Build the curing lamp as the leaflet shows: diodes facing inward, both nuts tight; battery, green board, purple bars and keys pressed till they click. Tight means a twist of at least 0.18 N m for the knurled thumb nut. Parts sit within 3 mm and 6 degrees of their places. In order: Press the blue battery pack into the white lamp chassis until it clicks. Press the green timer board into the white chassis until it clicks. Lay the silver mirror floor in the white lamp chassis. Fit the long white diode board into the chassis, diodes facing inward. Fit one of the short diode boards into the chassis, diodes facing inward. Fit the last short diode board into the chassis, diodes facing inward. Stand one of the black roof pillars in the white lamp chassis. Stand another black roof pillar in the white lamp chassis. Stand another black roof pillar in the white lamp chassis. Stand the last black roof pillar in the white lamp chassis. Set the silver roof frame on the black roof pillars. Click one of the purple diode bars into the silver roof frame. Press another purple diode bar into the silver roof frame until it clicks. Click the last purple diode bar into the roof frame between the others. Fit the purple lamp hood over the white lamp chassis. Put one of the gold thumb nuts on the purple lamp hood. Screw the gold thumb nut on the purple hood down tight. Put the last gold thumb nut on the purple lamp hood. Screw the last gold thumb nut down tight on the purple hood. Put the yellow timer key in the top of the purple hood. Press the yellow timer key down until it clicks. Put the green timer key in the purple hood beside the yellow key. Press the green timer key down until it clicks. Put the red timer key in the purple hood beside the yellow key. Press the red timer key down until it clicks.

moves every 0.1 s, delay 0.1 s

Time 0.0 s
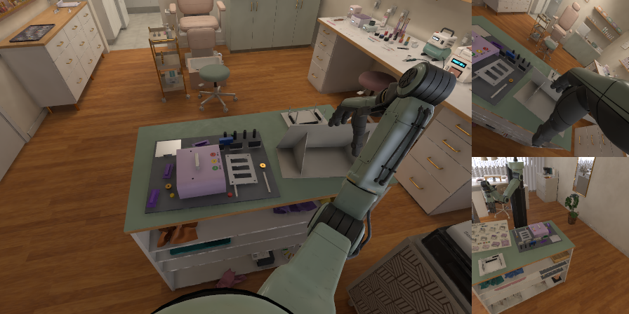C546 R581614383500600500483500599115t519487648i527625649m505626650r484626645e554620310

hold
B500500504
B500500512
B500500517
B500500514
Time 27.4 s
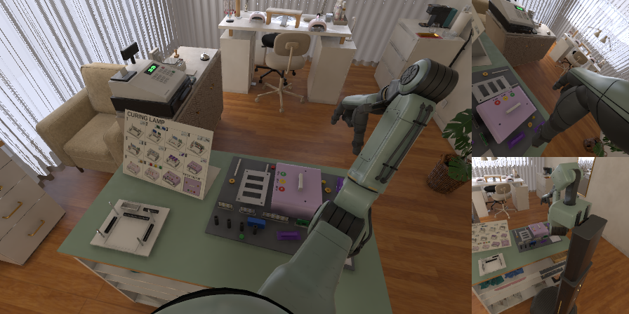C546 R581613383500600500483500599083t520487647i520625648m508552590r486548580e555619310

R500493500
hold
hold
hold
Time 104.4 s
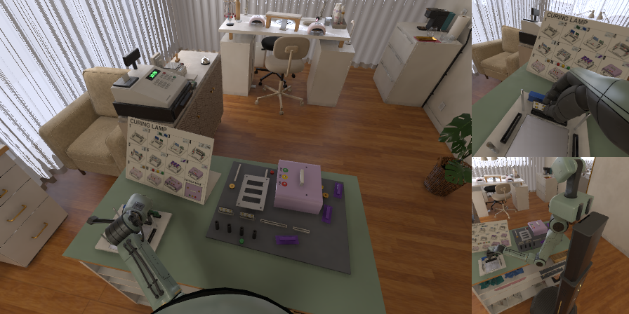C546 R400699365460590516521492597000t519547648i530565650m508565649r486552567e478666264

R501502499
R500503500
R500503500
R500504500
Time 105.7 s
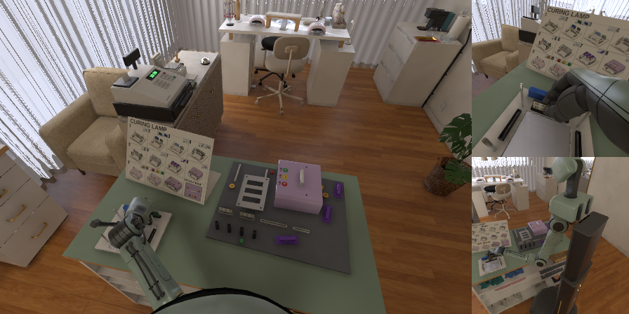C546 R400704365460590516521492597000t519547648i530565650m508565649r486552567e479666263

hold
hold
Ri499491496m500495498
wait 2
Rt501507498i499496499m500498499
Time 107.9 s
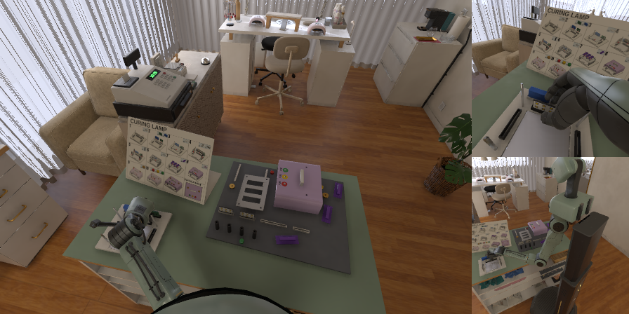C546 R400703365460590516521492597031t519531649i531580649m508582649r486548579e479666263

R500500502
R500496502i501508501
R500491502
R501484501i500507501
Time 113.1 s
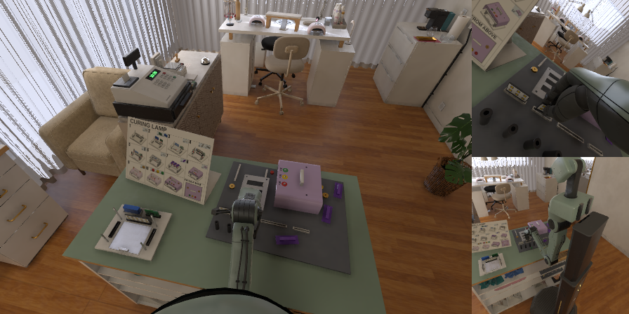C546 R509701371501600507522493597000t519546649i531563651m508565650r487548575e499669254

Rr500500497
R500499500i497491497r500501497
hold
Rt502516495r500501497
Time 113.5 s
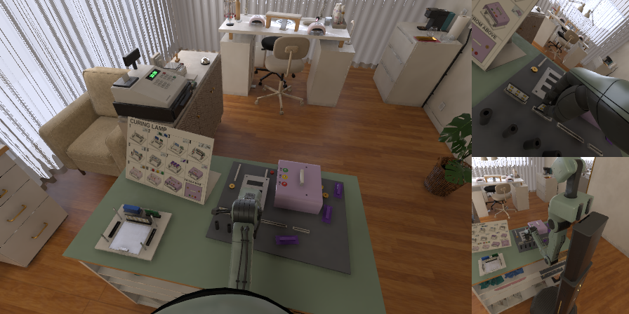C546 R509701371501600507522493597000t519546648i531563651m508565649r486549572e499669254

hold
R500497500r500501497
R500491500
R497483500500499500500
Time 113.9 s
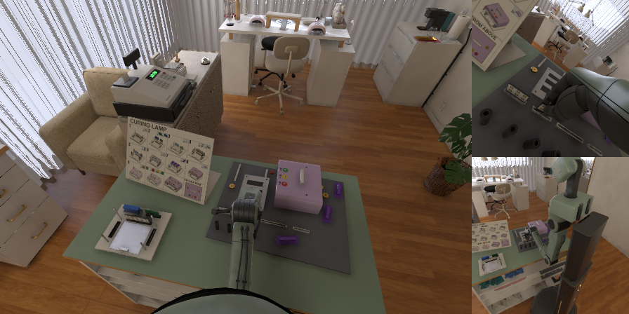C546 R509699371501600507522493597000t519546649i531563651m508565649r486550569e499669254

R493475499500498500500m500493497r500502499
R485471498500495500500
R474469497500490500500
R464470495500487501500
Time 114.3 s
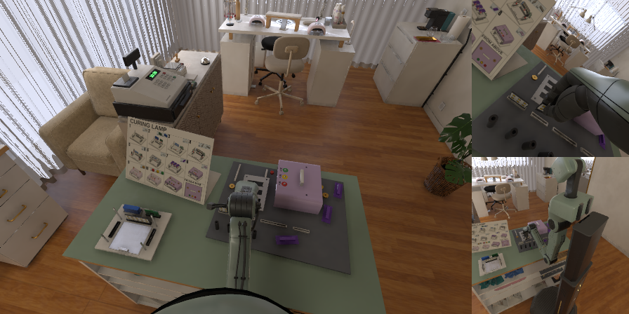C546 R502687370501600508513492599000t519546649i531563651m508565649r486552567e499669257

R456474494500485501500
R452478494499483501500
R450482494499482501500
R448486494499482501500
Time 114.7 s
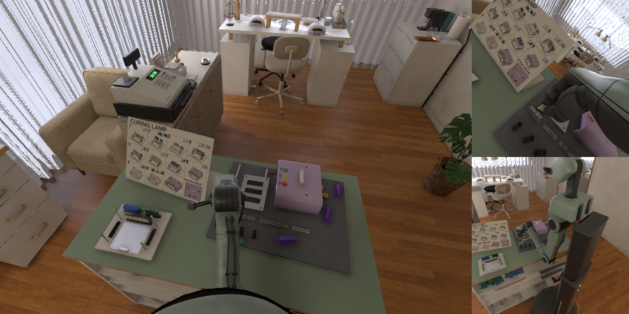C546 R481677367499600507489492599000t519546649i531563651m508565650r486552567e496668261

R448489493500481501500
R448491493500481501500
R448493494499481501500
R448495494499481502500
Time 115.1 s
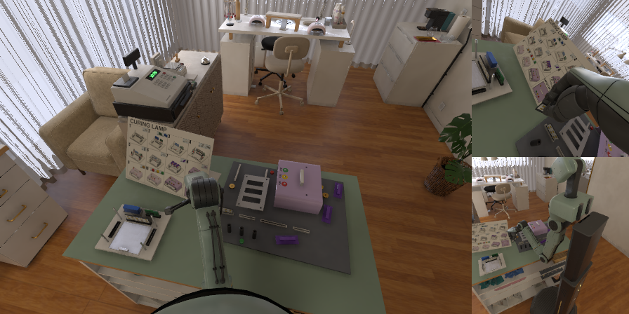C546 R459673364497600506462493592000t519546649i531563651m508565650r486552567e493667266

R447497494499482502500
R447499493500482501500
R447501493500481501500
R448503493500481502500
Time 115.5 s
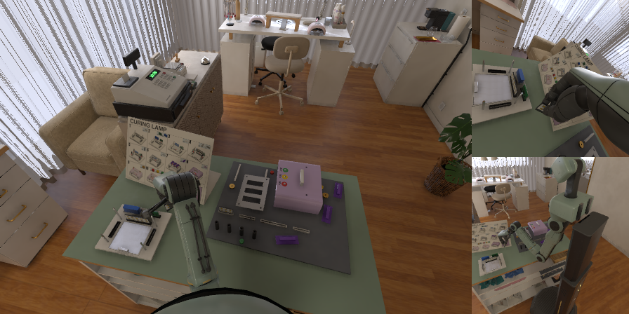C546 R435672361495600505438493578000t519546649i531563651m508565650r486552567e487665271

R448504494499481502500
R448507494499482501500
R447509494500482501500
R448512494500482502500
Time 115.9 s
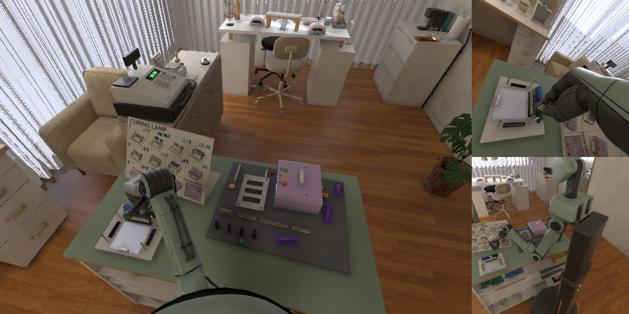C546 R412675358493600502419493558000t519546649i531563651m508565650r486552567e479662277

R449514494500482502500
R450518494500482501500
R453521494500483501500
R459524495499486502500
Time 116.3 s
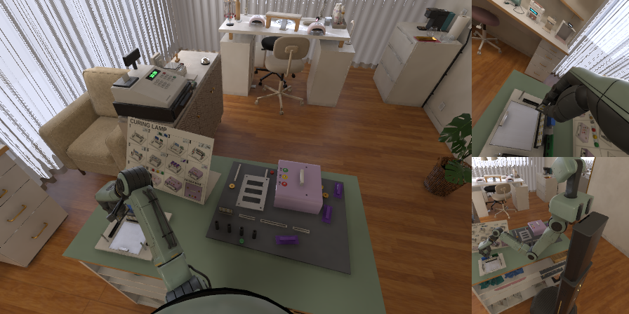C546 R391682355493600499406493534000t519546649i531563651m508565650r486552567e470657283

R466526496500489502500t503516494
R475527497500492501500
R485526498500495501500
R492523499500497501500
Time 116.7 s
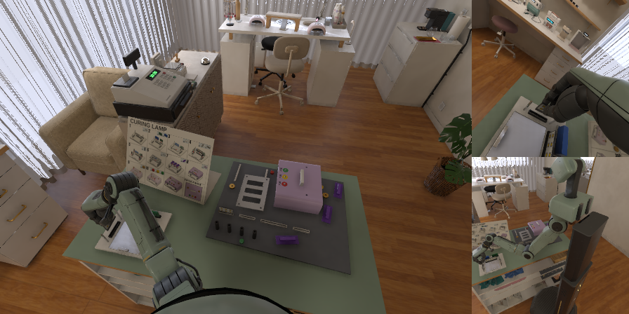C546 R379694353492600497403493521000t519546649i531563651m508565649r486552567e465654286

R498518500
R500510500
R501504500
hold
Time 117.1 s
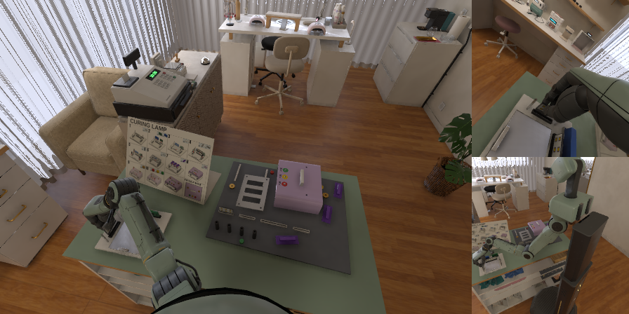C546 R378699353492600497402492520000t519546649i531563651m508565649r486552567e465654286

hold
hold
R501500500
R502500500500501500500
hold
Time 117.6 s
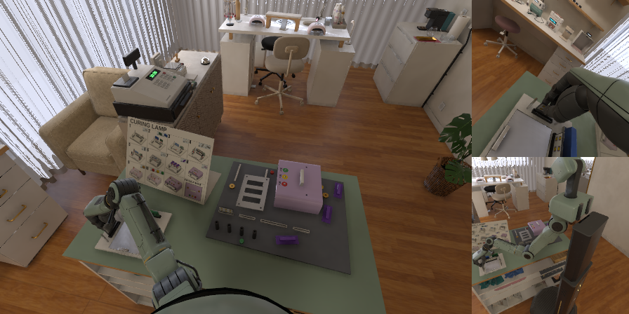C546 R379699353492600497402492521000t519546649i531563651m508565649r486552567e466655285

hold
R500499501
hold
hold
hold
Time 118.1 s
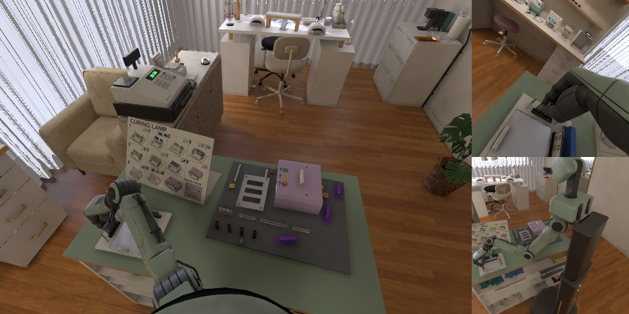C546 R379699354492600497403492521000t519546649i531563651m508565649r486552567e466655286

R500501499
R500502498
R501503499
R501503500
R500503500
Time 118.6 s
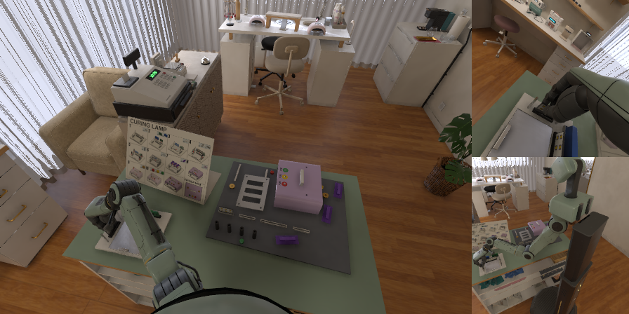C546 R379700353492600497403492521000t519546649i531563651m508565649r486552567e466655285

R500504500
R500505500
R500506500
R500507500
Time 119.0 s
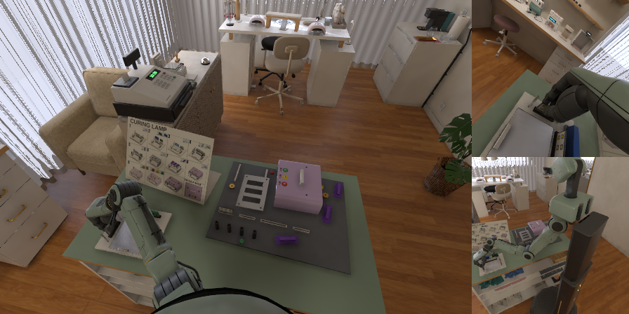C546 R379701354491600498403492521000t519546648i531563651m508565649r486552567e466655285

R501508499500500500500t504515495i498490496
R501508499
hold
R501507498
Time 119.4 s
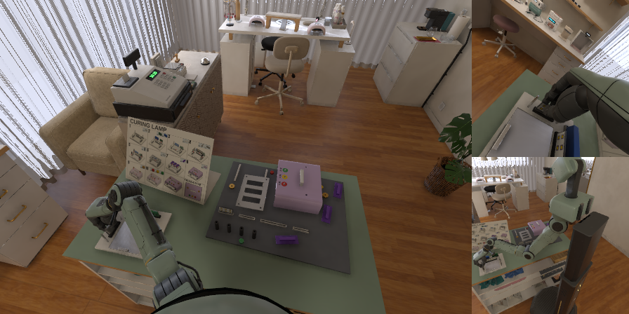C546 R378701354491600498403491521000t520546648i531563651m508565649r486552567e466655286

R501506498
hold
hold
hold
R501504498
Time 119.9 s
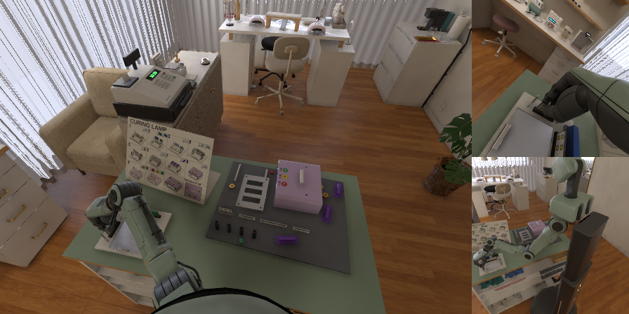C546 R379701354491600498403491521000t520546648i531563651m508565649r486552567e466655285

R501502498
R500500499
R500498499
R500497499
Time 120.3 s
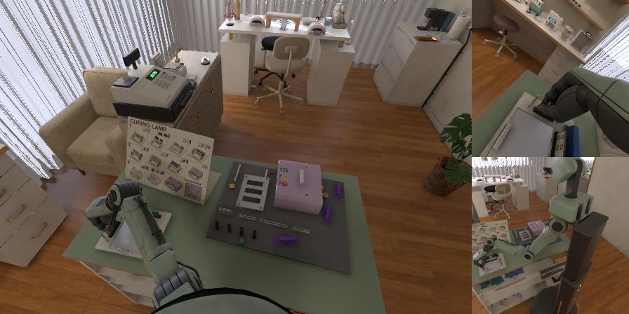C546 R379701353491600498403492521000t520546648i531563651m508565650r486552567e466655285

hold
hold
hold
R501498501501501501500
R502496501502502502500
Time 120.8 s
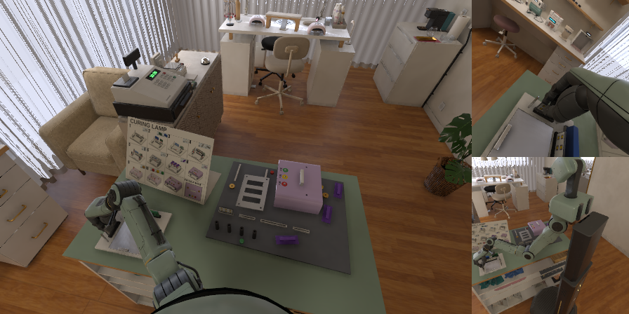C546 R379700353491600498403492521000t520546648i531563651m508565650r486552567e467655285

R502496500502502502500
R501497499502502502500
R500498500
hold
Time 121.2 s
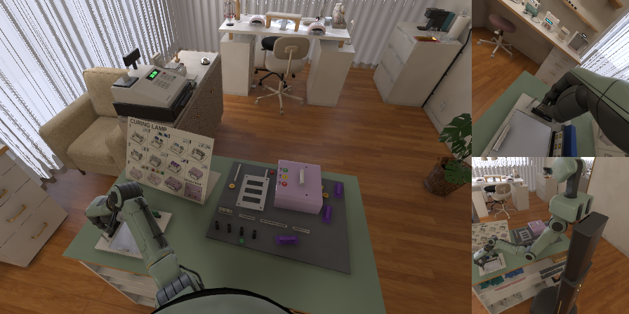C546 R379699353488599501404488524000t520546648i531563651m508565650r486552567e468657283

hold
hold
R501501500
R501502500501501501500
R500503499
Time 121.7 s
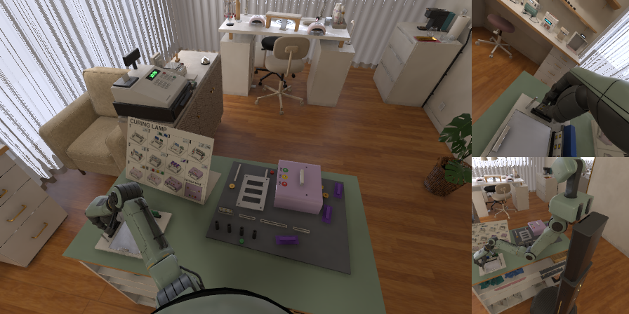C546 R379699354488599502404488524000t520546648i531563651m508565650r486552567e469657282

R500504499
R500504500
R500504500
R500505500
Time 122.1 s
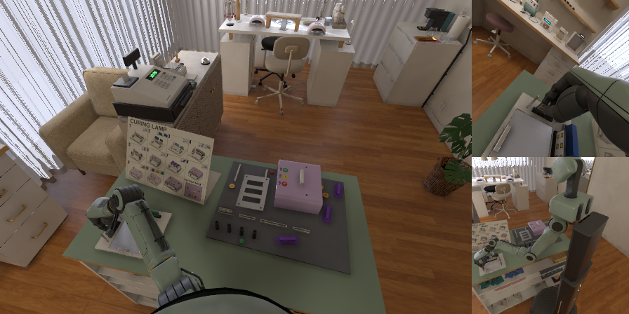C546 R379701353487599502404487525000t520546648i531563651m508565650r486552567e469658282

R500505500
R500505500
R500505500
hold
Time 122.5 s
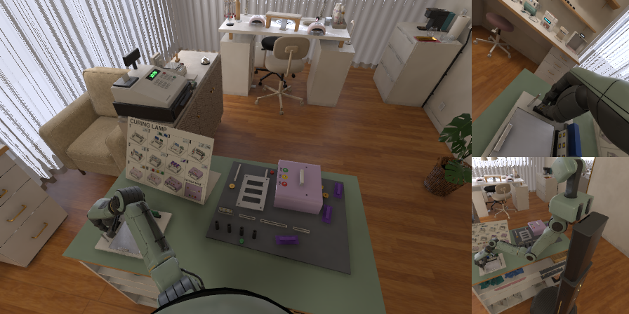C546 R379703354487599502404487525000t520546648i531563651m508565649r486552567e469658281

hold
hold
R501499500
hold
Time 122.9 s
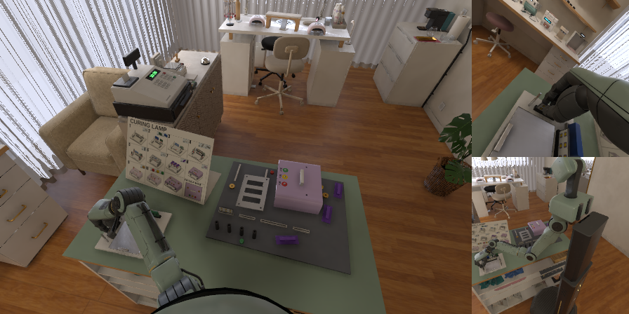C546 R379703354487599502404487525000t520546648i531563651m508565649r486552567e469658281

R500499500
hold
hold
hold
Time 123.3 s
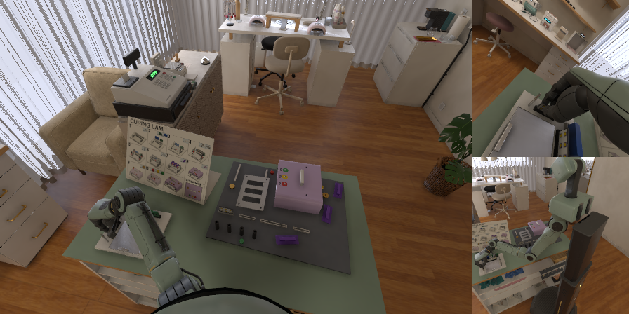C546 R379703354487599502404487525000t520546649i531563651m508565649r486552567e469658281

Rt501508498i498494498m500496498
Rt500501500i500499500m500499500
Rt500499500i500501500m500501500
hold
Rt500500499i500501499m500501499
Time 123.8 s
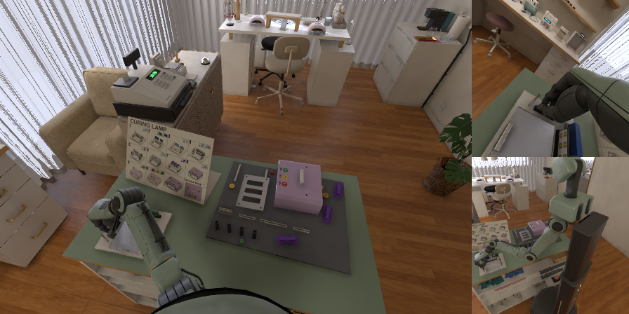C546 R379703354487599502404487525002t520544649i532564651m508566650r486552567e469658281

Rt500499500i500502500m500502500
Rt500495500i500506500m500505500r500500501
Rt500494500i499509500m500506501r500498505
Rt500496500i499507499m500504500r500499506
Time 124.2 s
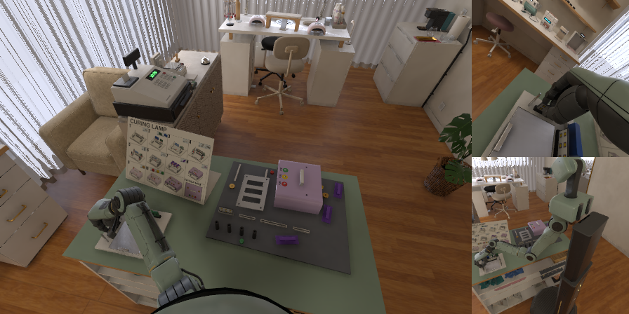C546 R379703354487599502404487525011t520540649i531569651m508570650r486552569e469658281

Rt500499500i499503499r500499506
Rt500502500r500499506
Rr500498505
Rr500498505
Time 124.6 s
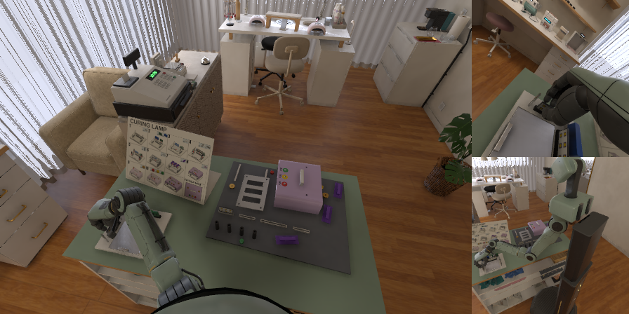C546 R379703354487599502404487525013t520540649i530572650m508572650r487550577e469658281

R500499500
hold
R500499500
R500497500
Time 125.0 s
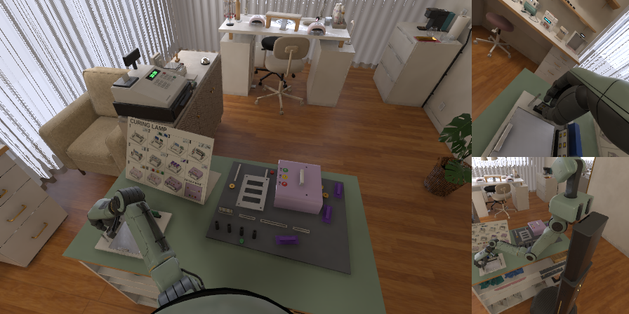C546 R379703354487599502404487525013t520540649i530572650m508572650r487548580e469658281

R500495500
R500492500
R501489500
R500489500
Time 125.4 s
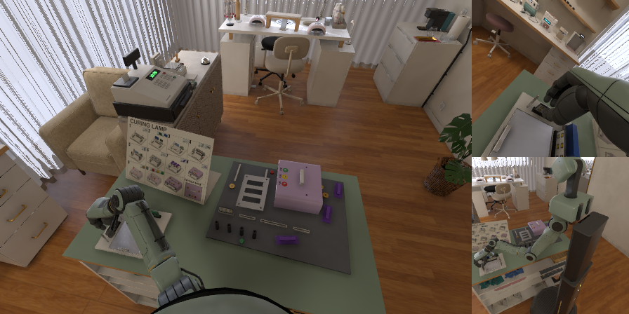C546 R380699354487599502404487525013t520540649i530572650m508572650r487548580e469658282

R500491500
R500495500
hold
R500500500
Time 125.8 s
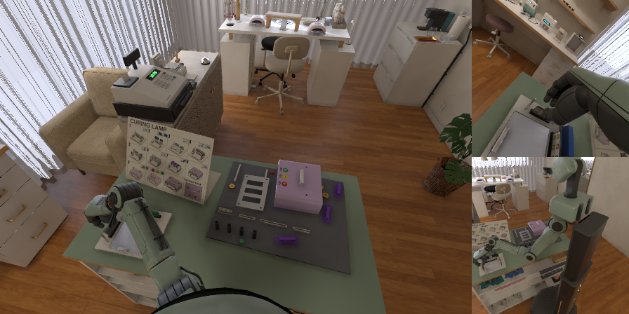C546 R379697354487599502404487525013t520540649i530572650m508572650r487548580e469657282

hold
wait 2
Re501496500
R500501500e501493499
Re501491499
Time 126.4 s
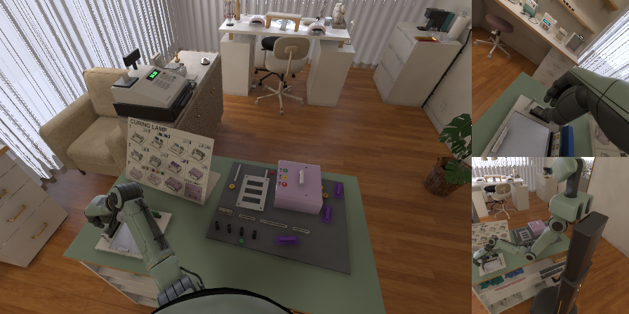C546 R379699354487599502404487525013t520540649i530572650m508572650r487548580e469657282

Re501490499
Re501487499
Re501484499
Re501482499
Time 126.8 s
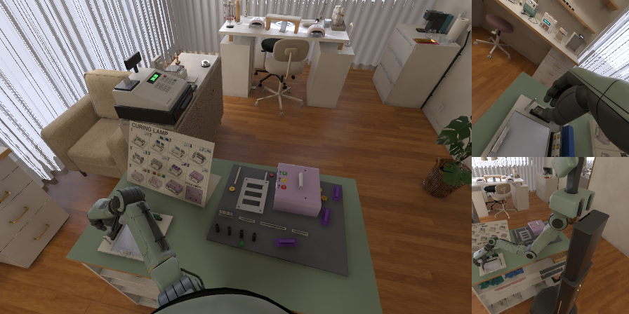C546 R379705354487599502404487525013t520540649i530572650m508572650r487548580e469658281

Re501481499
Re501480499
Re500480500
Re500480500
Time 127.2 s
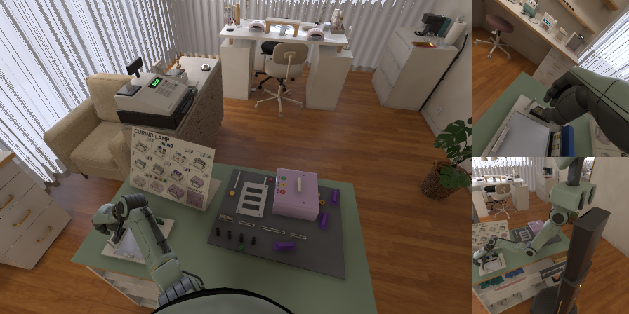C546 R379714354487599502404487525013t520540649i530572650m508572650r487548580e469658281

Re500480501
Re499480501
Re499480501
Re499482502
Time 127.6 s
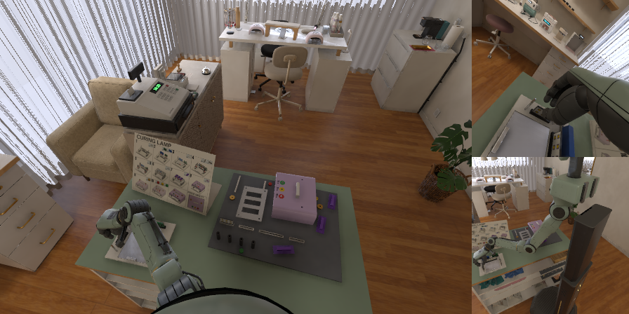C546 R379722354487599502404487525013t520540649i530572650m508572650r487548580e468657282

Re499485501
R501499499e499488501
Re500491501
R500499500
